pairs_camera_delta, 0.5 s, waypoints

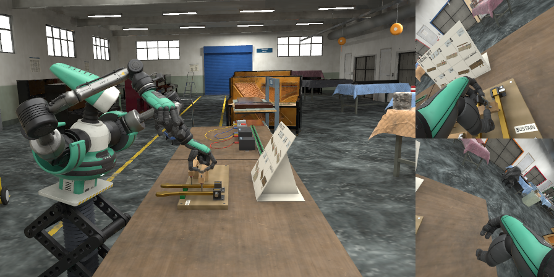R -133 -20 1192, 2 98 18, 85 8 -52, 31, tips 15 24 125, 24 69 125, 7 70 125, -10 40 66, -22 39 60. L -22 131 1479, 2 98 17, -99 5 -16, 19, tips 17 -23 106, 17 -70 107, 6 -45 63, -10 -43 56, -22 -42 51. Base. Camera 1376, -2 -98 -18

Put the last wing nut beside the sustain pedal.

R: position x=+0 y=+0 z=+0 grip=+1 thumb thumb_x=+0 thumb_y=+0 thumb_z=+0 index index_x=+0 index_y=+0 index_z=+0 middle middle_x=+0 middle_y=+0 middle_z=+0 ring ring_x=+0 ring_y=+0 ring_z=-1 little little_x=+0 little_y=+0 little_z=+0 | L: position x=-2 y=+6 z=+4 rotation rx=+0.3 ry=-0.1 rz=+0.4 grip=-15 thumb thumb_x=+0 thumb_y=-8 thumb_z=-3 index index_x=+1 index_y=+9 index_z=-3 middle middle_x=+0 middle_y=+0 middle_z=+0 ring ring_x=+0 ring_y=+1 ring_z=+0 little little_x=+1 little_y=+1 little_z=+0 | base forward=+0 left=+0 turn_left=+0.0
